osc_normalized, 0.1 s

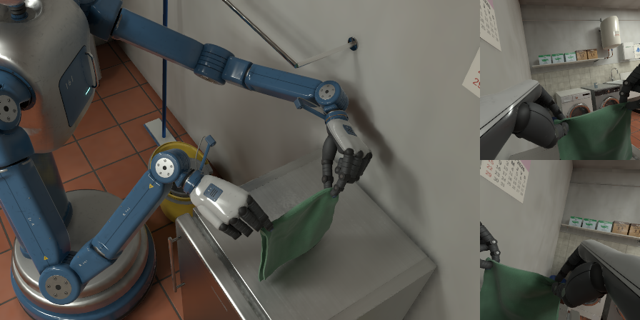R 792 -299 1093, 69 3 -72, 60 -58 55, 0, tips 23 58 174, 23 80 177, 10 64 89, -15 61 80, -31 59 73. L 947 -140 1088, -7 -71 -70, -62 58 -53, 0, tips 24 -57 174, 24 -80 176, 10 -64 89, -14 -61 79, -31 -60 72. Camera 846 -1044 2176, -11 65 -75, 98 22 4

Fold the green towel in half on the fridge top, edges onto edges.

[0.000, 0.000, 0.000, 0.000, 0.000, 0.000, 1.00, 0.000, 0.000, 0.000, 0.000, 0.000, 0.000, 0.000, 0.000, 0.000, 0.000, 0.000, 0.000, 0.000, 0.000, 0.000, 0.000, 0.000, 0.000, 0.000, 0.000, 0.000, 1.00, 0.000, 0.000, 0.000, 0.000, 0.000, 0.000, 0.000, 0.000, 0.000, 0.000, 0.000, 0.000, 0.000, 0.000, 0.000]
